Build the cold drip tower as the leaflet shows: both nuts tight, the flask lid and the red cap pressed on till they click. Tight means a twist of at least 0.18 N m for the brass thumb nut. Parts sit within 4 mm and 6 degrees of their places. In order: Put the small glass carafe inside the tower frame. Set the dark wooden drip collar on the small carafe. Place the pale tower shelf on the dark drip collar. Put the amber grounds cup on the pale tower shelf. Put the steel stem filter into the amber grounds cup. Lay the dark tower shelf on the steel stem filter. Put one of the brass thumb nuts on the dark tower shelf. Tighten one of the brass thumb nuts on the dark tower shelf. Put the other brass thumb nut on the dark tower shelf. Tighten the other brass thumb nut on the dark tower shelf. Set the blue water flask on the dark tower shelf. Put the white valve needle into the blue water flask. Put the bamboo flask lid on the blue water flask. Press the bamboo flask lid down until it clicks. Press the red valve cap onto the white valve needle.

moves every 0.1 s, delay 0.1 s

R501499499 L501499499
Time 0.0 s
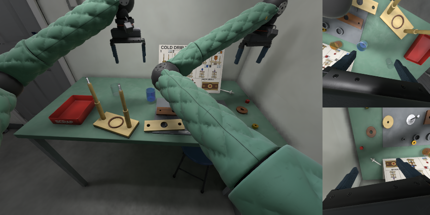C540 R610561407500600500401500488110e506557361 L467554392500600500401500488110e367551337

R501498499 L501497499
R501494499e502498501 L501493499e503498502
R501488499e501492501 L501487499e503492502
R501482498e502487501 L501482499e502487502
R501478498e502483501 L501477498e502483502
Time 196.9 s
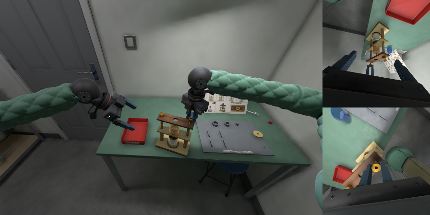C540 R537612357500600500561500420025e659574330 L472601350564575517491485599109e324578288

hold
R500501499
hold
R500501498
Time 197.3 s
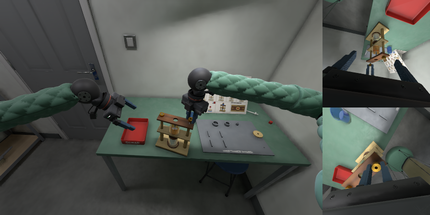C540 R537613357500600500561500420025e659574330 L472601350564575517491485599109e324578288

hold
R500501499
hold
R500501499
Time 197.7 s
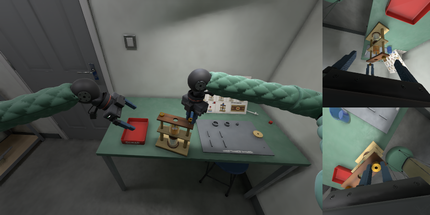C540 R537614357500600500561500420025e659575330 L472601350564575517491485599109e324578288

R500501499
R500501499
R500500499
R500501499
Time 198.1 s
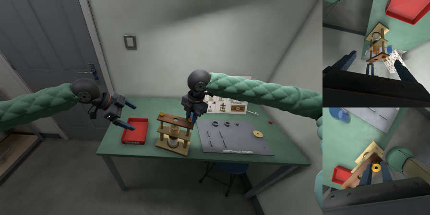C540 R537615357500600500561500420025e659575330 L472601350564575517491485599109e324578288

hold
R500500498
R500500498
R500501499
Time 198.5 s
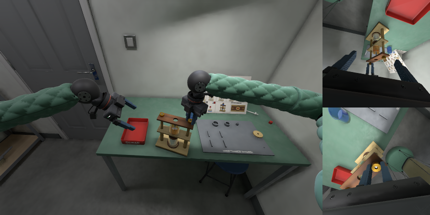C540 R537615357500600500561500420025e659575330 L472601350564575517491485599109e324578288

hold
R500500499
hold
hold
R500500499500500500505
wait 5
R500500499500503500500
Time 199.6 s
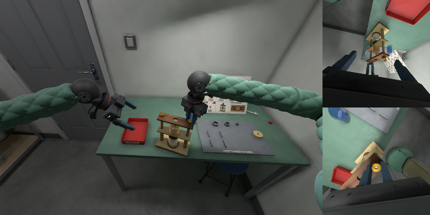C540 R537616357500600500561500420025e659576330 L472602350564575517491485599109e324578288

R500500499500510500500
R500500499500515500500
R500500499500516500500
R500500499500516500500
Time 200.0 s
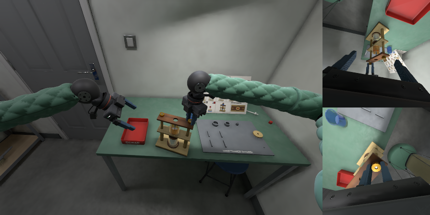C540 R537616357500600500548500412025e659576330 L472602350564575517491485599109e324578288

R500500499500516500500
R500500499500517500500
R500500499500517500500
R500500499500517500500
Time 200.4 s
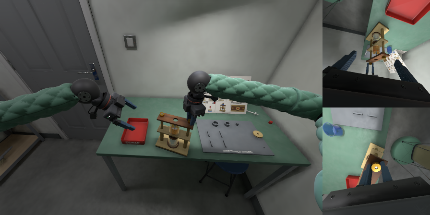C540 R537616357500600500527500404025e659577330 L472602350564575517491485599109e324578288

R500500499500516500500
R500500499500516500500
R500500499500517500500
R500500499500517500500
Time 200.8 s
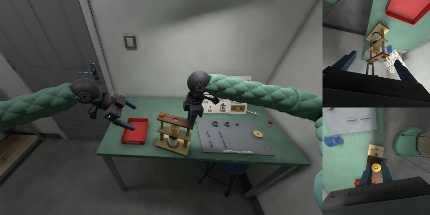C540 R537616357500600500505500400025e659577330 L472602350564575517491485599109e324578288

R500500499500517500500
R500500499500517500500
R500500499500516500500
R500500499500516500500
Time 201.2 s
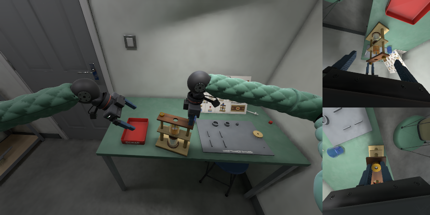C540 R537616357500600500481500402025e659578330 L472601350564575517491485599109e324578288

R500500499500516500500
R500500499500513500500
R500500499500507500500
hold
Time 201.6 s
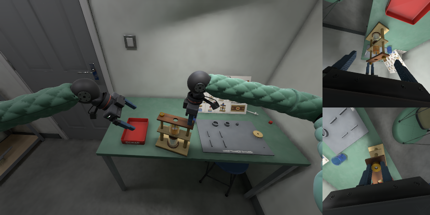C540 R537616357500600500462500407025e659578330 L472601350564575517491485599109e324578288

hold
R500500499500503500500
R500500499500517500500
R500500499500533500500
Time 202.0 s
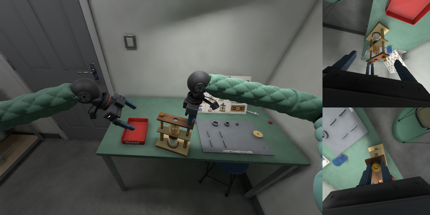C540 R537616357500600500458500409025e659578330 L472601350564575517491485599109e324578288

R500500499500541500500
R500500499500543500500
R500500499500543500500
R500500499500543500500
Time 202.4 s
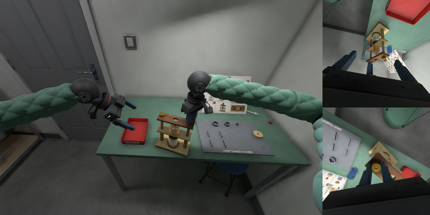C540 R537616357500600500416500445025e659580330 L472601350564575517491485599109e324578288

R500500499500543500500
R500500499500543500500
R500500499500544500500
R500500499500544500500
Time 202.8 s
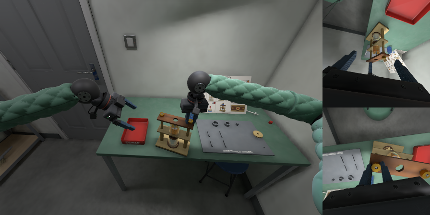C540 R538616357500600500400500502025e658581330 L472601350564575517491485599109e324578288

R500500499500543500500
R500499499500543500500
R500499499500543500500
R500500499500543500500
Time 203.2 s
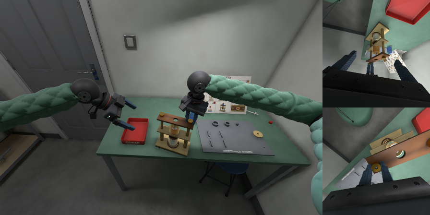C540 R538616357500600499419500559025e658583330 L472601350564575517491485599109e324578288

R500500499500540500500
R500500499500525500500
R500500499500511500500
hold
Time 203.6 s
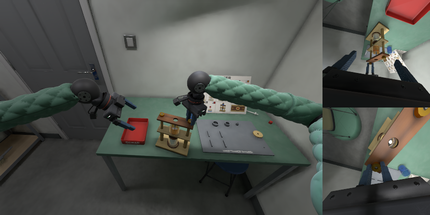C540 R538616357500600500454500589025e657585330 L472601350564575517491485599109e324578288

hold
R500499499500500500515
hold
hold
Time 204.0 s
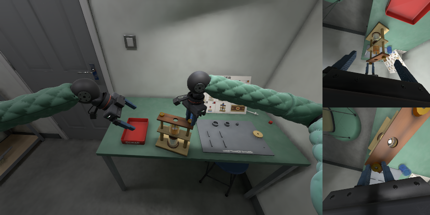C540 R538616357500600500455500589040e657585330 L472602350564575517491485599109e324578288

hold
hold
R500498499500489500500
R500499499500471500500
R500499499500458500500
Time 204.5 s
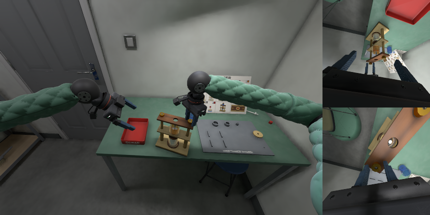C540 R538616357500600499450500587040e657585330 L472601350564575517491485599109e324578288

R501499498500452500500
R501498499501452500500
R500499499501452500500
R500499499500451500500
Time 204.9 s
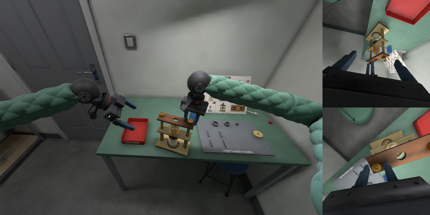C540 R538616357500600500409500540040e658584329 L472601350564575517491485599109e324578288

R500499499500452500500
R500498499500451500500
R499498499500452500500
R499498499500451500500
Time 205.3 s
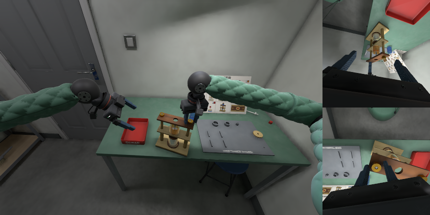C540 R537616357500600500404500473040e658584329 L472601350564575517491485599109e324578288

R500499499500453500500
R500499499501452500500
R500499499501451500500
R500498499500452500500
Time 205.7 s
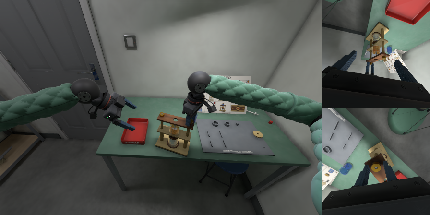C540 R537616357500600500443500418040e658583329 L472601350564575517491485599109e324578288

R501498499500451500500
R500499499500452500500
R500499499501452500500
R500499499501458500500
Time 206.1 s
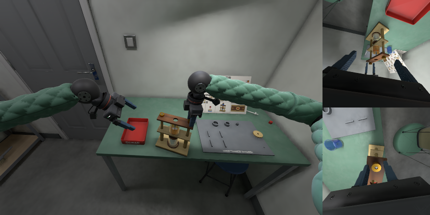C540 R537616357500600500508500400040e658583329 L472601350564575517491485599109e324578288

R500498499500476500500
hold
R500499499
hold
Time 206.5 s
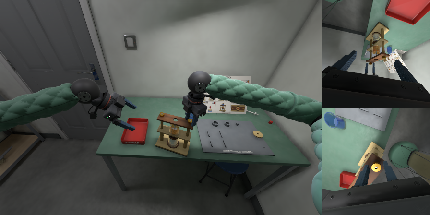C540 R537616357500600500546500411040e658583329 L472601350564575517491485599109e324578288

R500499498
hold
hold
hold
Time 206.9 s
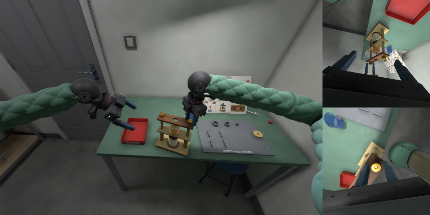C540 R537616356500600500545500411040e658583329 L472601350564575517491485599109e324578288

R500499499500500500496
hold
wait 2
R500498499501500500496
hold
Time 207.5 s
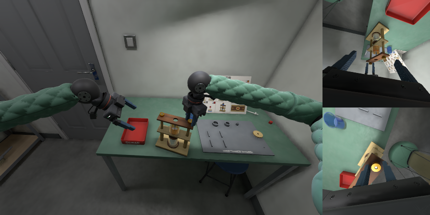C540 R537616356500600500545500411036e658583329 L472601350564575517491485599109e324578288

R500499499500500500496
R500499499
R500499499500500500496
hold
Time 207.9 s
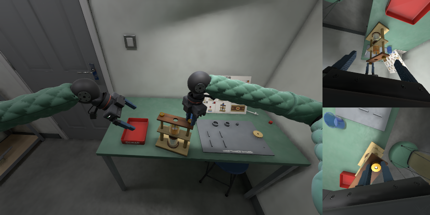C540 R537616357500600500545501411026e658583329 L472601350564575517491485599109e324578288

R500498499500500500496
hold
R500498499500500500496
hold
R500498499500500500505
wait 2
R500498499500506500500
R500498499500521500500
R500498499500535500500
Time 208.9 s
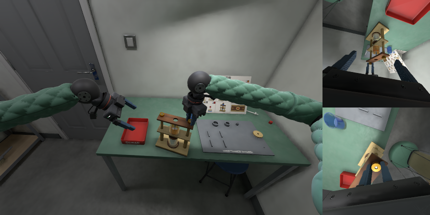C540 R537616357500600500543500410025e658583329 L472601350564575517491485599109e324578288

R500498499500542500500
R500498499500543500500
R500498499500542500500
R500498499500541500500
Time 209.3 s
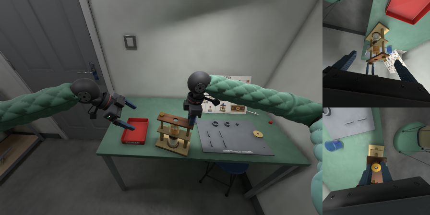C540 R537616357500600500490500401025e658584329 L472601350564575517491485599109e324578288

R500498499500542500500
R500498499500542500500
R500498499500542500500
R500498499500541500500
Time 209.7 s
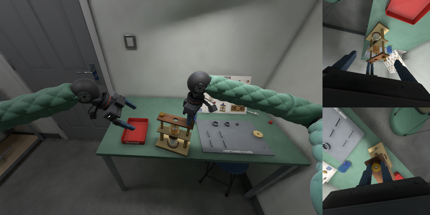C540 R537616357500600500435500424025e657586329 L472601350564575517491485599109e323578288

R500498499500543500500
R500498499500542500500
R500498499500542500500
R500498499500542501500
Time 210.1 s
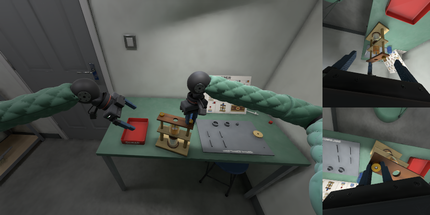C540 R537616357501600500404501473025e657587329 L472601350564575517491485599109e323578288

R500498499500541501500
R500498499500542500500
R500498499500543500500
R500498499500541500500
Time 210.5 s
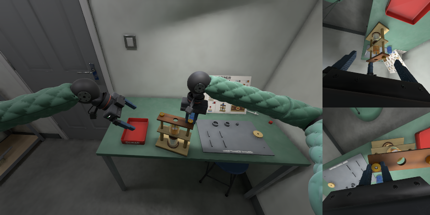C540 R538616357500600500403500525025e656589329 L472601350564575517491485599109e323578288

R500498499500541500500
R500498499500541500500
R500498499500536500500
R500498499500521500500
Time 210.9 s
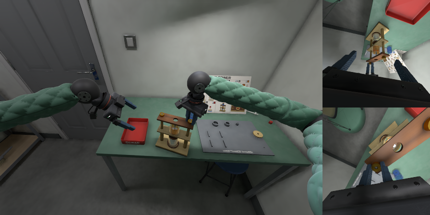C540 R538616357500600500433500575025e656591329 L472601350564575517491485599109e324578288

hold
hold
R500499499500500500515
hold
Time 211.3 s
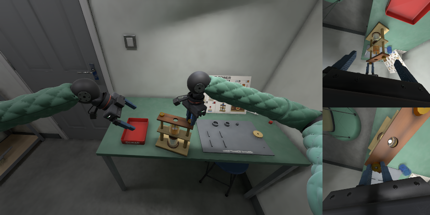C540 R538616357500600500455500589025e656592329 L472601350564575517491485599109e324578288

hold
hold
hold
hold
R500498499500493500500
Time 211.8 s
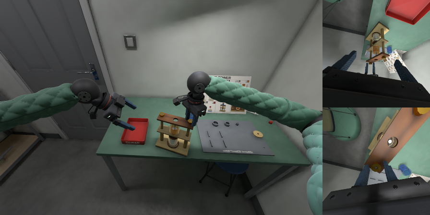C540 R538616357500600500455501589040e656592329 L472602350564575517491485599109e324578288

R500498499500475500500
R500499498500459500500
R500499498500453500500
R501499499501451500500
